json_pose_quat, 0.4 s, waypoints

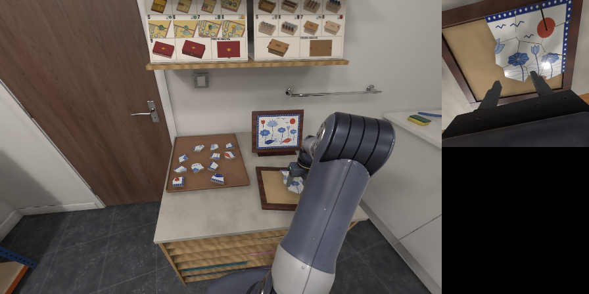R 463 -248 888, -1 0 -100, -4 -100 0, 65. Base. Camera 26 144 1492, 77 -7 -63, -10 -100 0
{"arm": {"position": [0.463, -0.248, 0.888], "rotation": [0.001, 1.000, -0.019, -0.003], "gripper": 0.065}, "base": [0.000, 0.000, 0.000]}

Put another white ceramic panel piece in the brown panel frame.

{"arm": {"position": [0.527, -0.185, 0.894], "rotation": [0.002, 0.982, 0.189, -0.002], "gripper": 0.074}}
